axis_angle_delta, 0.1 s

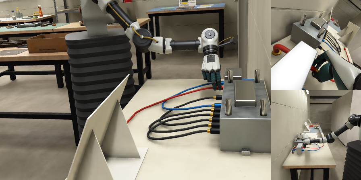R 428 -622 57, 9 -5 -99, -39 -92 1, 11, tips 12 33 124, 24 60 126, 4 57 126, -10 43 56, -22 42 51. Base. Camera -113 -2021 521, 13 95 -29, 98 -16 -9

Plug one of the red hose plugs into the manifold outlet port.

position: 1.1 -0.1 0.2; rotation: -0.09 -0.79 0.60 0.7; gripper: 0.0; thumb: 0.6 2.7 -1.1; index: -0.2 -1.4 -0.5; middle: 0.1 -1.4 -0.7; ring: 0.0 0.0 0.0; little: 0.0 0.0 0.0
base: 0.0 0.0 0.0
